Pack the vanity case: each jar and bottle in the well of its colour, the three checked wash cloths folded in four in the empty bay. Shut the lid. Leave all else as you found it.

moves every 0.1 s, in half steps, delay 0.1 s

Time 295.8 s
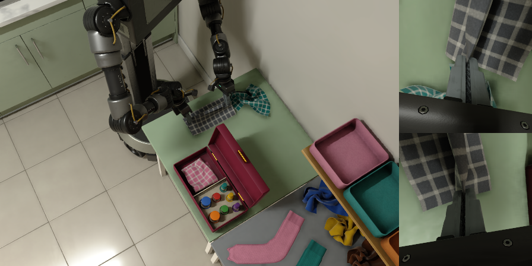C567 R508928448540587471545454423003e445845407 L554928473520589460454545577003e530869570

R489530519499498497500 L490530515
R491526513 L491526513498500499500
R493522510498500499500 L493522510498500499500
R494516508 L494516508
R497510505 L497510505
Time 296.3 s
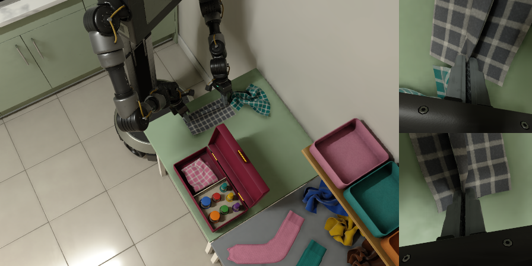C567 R506935451541586471545453424003e451846410 L552935476521588458454547576003e531869574

R499504502 L499504502
hold
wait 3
R499500502500500500514 L500500500500500500514
R499498502500500500506 L500498500500500500506
R499498502500500500509 L499498502500500500509
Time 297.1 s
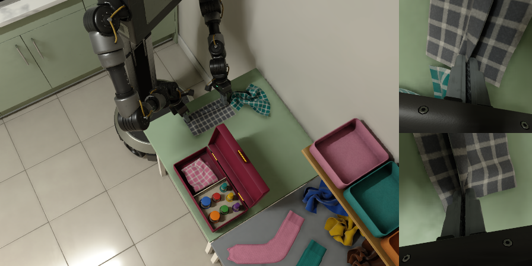C567 R505936452541586471545453424003e452846410 L551936476521588458454547576003e531869574

hold
hold
R499498502
R499498502500500500505 L499498502500500500505
R499498502 L498498503
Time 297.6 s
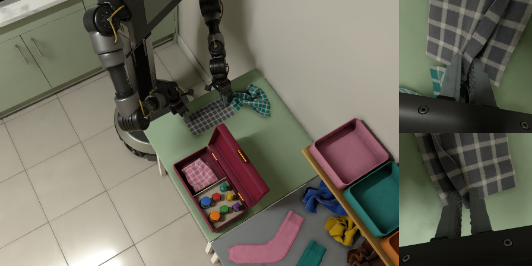C567 R505936452541586471545453424012e452846410 L551936477521588458454547576012e531869575

R498498503500500500507 L497498505500500500506
R493496510 L495496511e492502511
R493496514500500500506 L493494514500500500507e491502516
R490492518 L491492516e492502519
R490488518501500498504 L491490516500500500504
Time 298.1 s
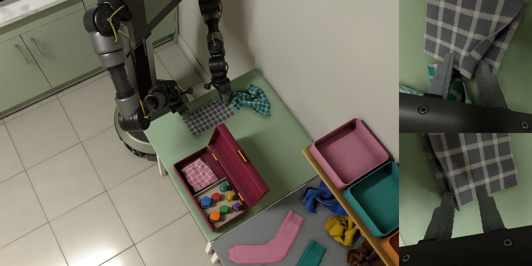C567 R504935454541586471545453424029e453846411 L550935478521588458454547576029e529870577

R491482516503498499500 L491482516501502503500
R495476514506498499504 L493476514502502504504
R495470514507498500500 L494470513504502505500
R496468512508498498500 L495470511503502507500
R496476509506498499500 L497474508
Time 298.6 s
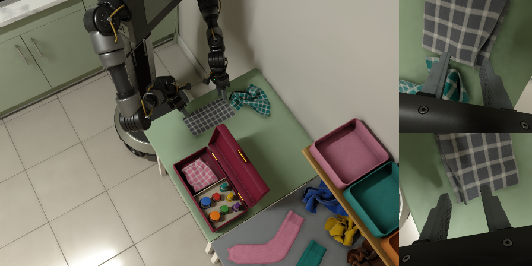C567 R502930458542587475546455423037e453845409 L548930482518589459454545577038e527870581

R499484504504498498500 L498484506502500504500
R501492503
L500498500
hold
hold
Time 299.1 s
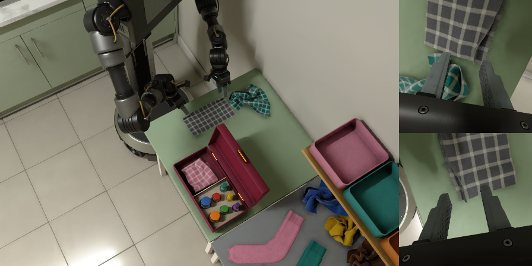C567 R502926459543587478546457422037e453843407 L548926484515590460453542578038e525871581

R502500501502502501500 L500498500
R506500502503506502500 L504496498
R507502500507512505500 L507494497503502499500
R512500501508518506505 L511492495504502501504
R516500499511524505500 L515490493504502501500
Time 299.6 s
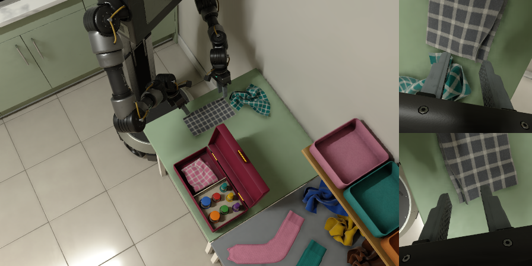C567 R503926460541589478544460419037e446846409 L548926483515591461454542578038e525871580

R521500498514528505500 L517488493504502501500
R524500497517532507500 L519488494504502501500
R525498495517532507506 L521488495507502500503
R525498495517532504500 L519486494507502500500
R527496497518534503500 L520486492506504499500
